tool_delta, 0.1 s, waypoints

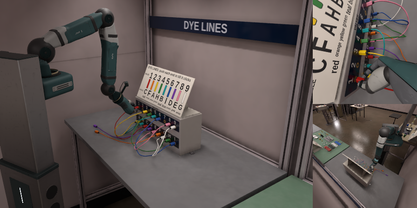R -132 588 1592, 34 36 87, 41 78 -48, 0, tips 17 37 124, 16 59 126, 6 45 63. Base. Camera 737, 0 34 94, 100 1 0

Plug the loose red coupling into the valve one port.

R507496510500501500500t504532483i508466481m500500500 B500500500
